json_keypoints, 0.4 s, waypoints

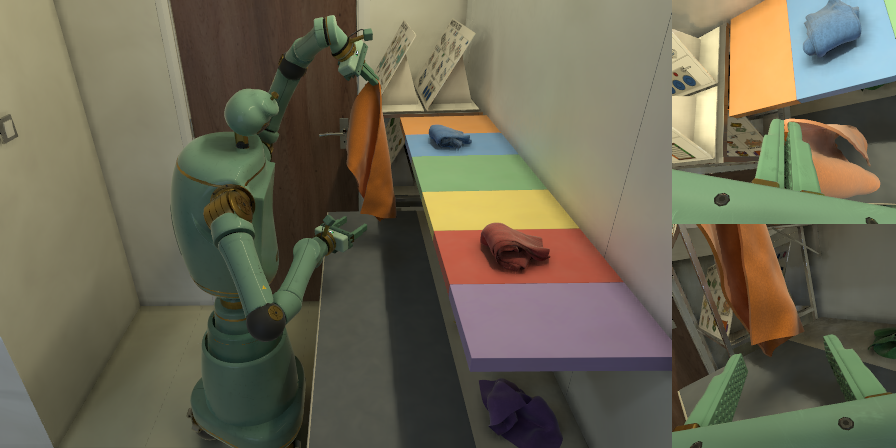R 411 -46 1017, 63 77 2, 77 -63 0, 70. L 481 106 1424, 64 31 -71, -26 -78 -57, 3. Base. Camera 396 -1387 1767, -3 87 -49, 100 1 -3
{"right": {"points": [334.8, -138.8, 1015.2, 376.0, -17.5, 1017.3, 445.6, -74.5, 1017.3]}, "left": {"points": [404.6, 68.8, 1509.0, 478.3, 96.8, 1417.9, 484.2, 114.5, 1430.9]}, "base": [0.0, 0.0, 0.000]}

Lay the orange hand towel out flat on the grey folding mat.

{"right": {"points": [331.1, -124.6, 1015.2, 378.4, -5.4, 1016.5, 445.1, -65.9, 1016.5]}, "left": {"points": [412.8, 65.2, 1509.7, 480.7, 104.8, 1418.2, 483.7, 123.7, 1431.6]}, "base": [0.0, 0.3, 0.000]}
